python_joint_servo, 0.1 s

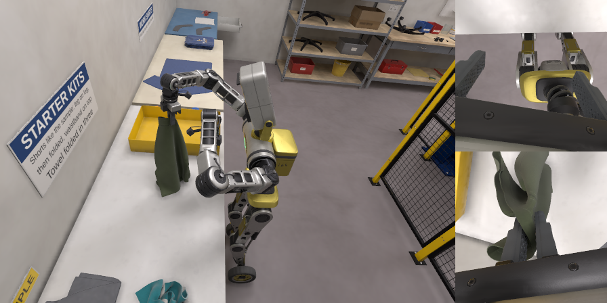R joints 120 24 -92 77 -65 105 21, 465 -110 1253, 0 1 -100, -56 83 0, 12. L joints 121 31 -82 117 -50 99 -104, 269 81 1221, -9 2 -100, -27 -96 0, 107. Torso joints 485. Base. Camera 314 882 2010, -10 -72 -68, -99 4 11
right.servo_j([2.090, 0.425, -1.610, 1.341, -1.140, 1.837, 0.374])
right.gripper.move(0.012)
left.servo_j([2.109, 0.545, -1.426, 2.050, -0.865, 1.735, -1.820])
left.gripper.move(0.107)
torso.move(0.485)
base.move(0.000, 0.000, 0.000)

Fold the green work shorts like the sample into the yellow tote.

right.servo_j([2.091, 0.424, -1.610, 1.340, -1.139, 1.839, 0.374])
right.gripper.move(0.007)
